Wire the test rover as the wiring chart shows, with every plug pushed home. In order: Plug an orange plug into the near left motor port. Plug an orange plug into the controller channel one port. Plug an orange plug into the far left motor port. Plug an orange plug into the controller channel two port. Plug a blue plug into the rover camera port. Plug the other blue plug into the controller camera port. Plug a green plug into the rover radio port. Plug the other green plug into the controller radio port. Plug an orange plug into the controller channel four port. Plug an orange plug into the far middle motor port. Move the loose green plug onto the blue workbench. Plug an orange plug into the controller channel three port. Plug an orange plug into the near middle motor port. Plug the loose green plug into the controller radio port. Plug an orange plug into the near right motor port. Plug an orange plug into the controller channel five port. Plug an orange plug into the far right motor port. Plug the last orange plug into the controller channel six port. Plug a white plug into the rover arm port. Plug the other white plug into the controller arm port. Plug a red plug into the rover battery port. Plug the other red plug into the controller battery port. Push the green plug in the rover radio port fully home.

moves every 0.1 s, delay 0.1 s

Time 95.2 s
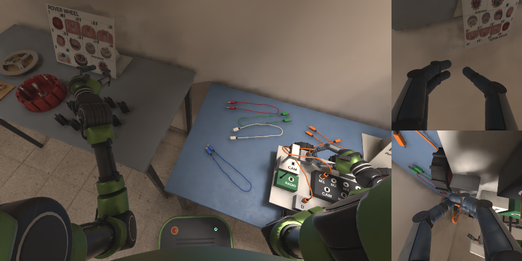C560 R621681325446565554457534416000t500490644i512495641m488511646e563657250 L410624385501527596409460512021t500520645i512482646m488481647e442656255 E499560

R499501500
R499497500t500517492i500495497m500481492
R499496500t500506498i500498499m500493498
Rt500499500i500501500m500501500
Rt500498500i500502500m500501499
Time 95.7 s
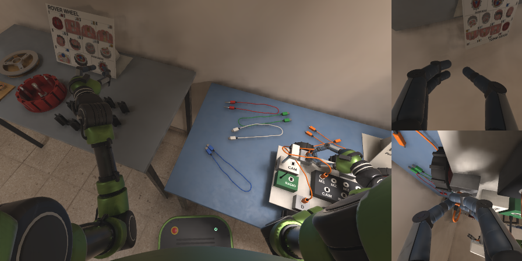C560 R620680325446565553457533416000t500489645i512495641m488512647e562657249 L410624385501527596409460512021t500520645i512482646m488481647e441656254 E499560

Rt500497500i500503500m500502499
Rt500496499i500504500m500503499
Rt500495500i500516503m500506500
Rt500495500i500517504
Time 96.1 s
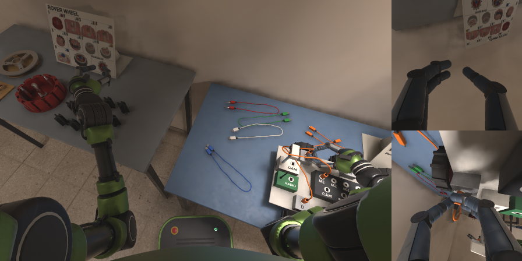C560 R620680325446565553457533416004t500486645i512498641m488515646e562657249 L410624385501527596409460512021t500520645i512482646m488481647e441656254 E499560

R500500499t500496501i500516505m500502501
Ri500510503
R500499499
R501495498
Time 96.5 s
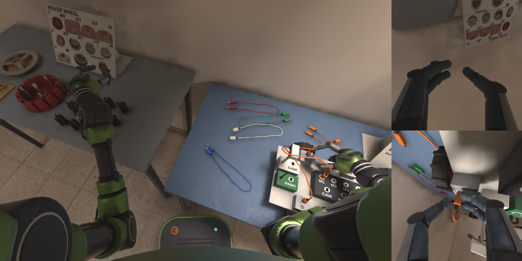C560 R620680325446565553457533416019t500481645i512515646m488519647e562657249 L410624385501527596409460512021t500520645i512482646m488481647e441656254 E499560

R504490496
R507481493i500501500
R511472490
R516458488
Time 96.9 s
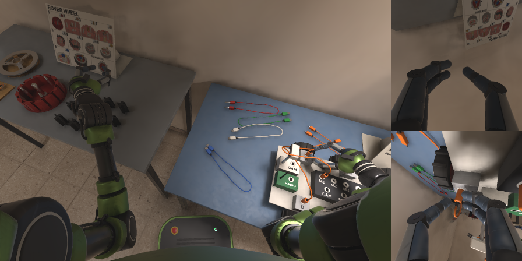C560 R621678324447566553457533416021t500481645i512518646m488519647e563656250 L410624385501527596409460512021t500520645i512482646m488481647e441656254 E499560

R522449489499499498500
R530455499497495490500
R536470511494490480500t500495500i500504500m500504500
R538490522492486471500t500487500i500513500m500512500
